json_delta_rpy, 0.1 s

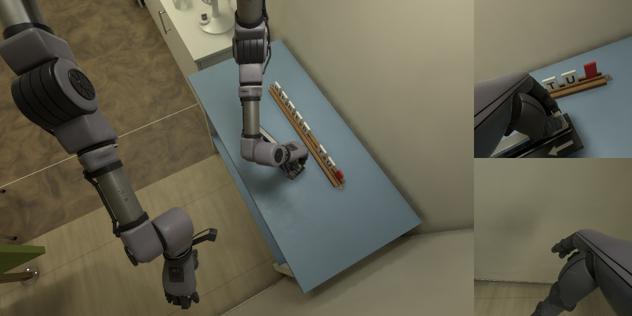R 618 76 210, 0 0 -100, 100 0 0, 96, tips 15 -12 123, 26 105 124, 5 106 125, -16 106 122, -40 102 103. L 254 425 76, 14 21 -97, 64 -76 -7, 2, tips 15 -39 124, 21 -56 125, 5 -55 125, -12 -43 56, -28 -40 50. Base. Camera 571 204 939, -38 -1 -93, 1 100 -1

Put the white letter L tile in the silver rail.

{"left": {"position": {"x": 0.3, "y": 0.2, "z": -0.6}, "rotation": {"roll": -0.2, "pitch": 0.1, "yaw": 0.0}, "grip": 0.00}}
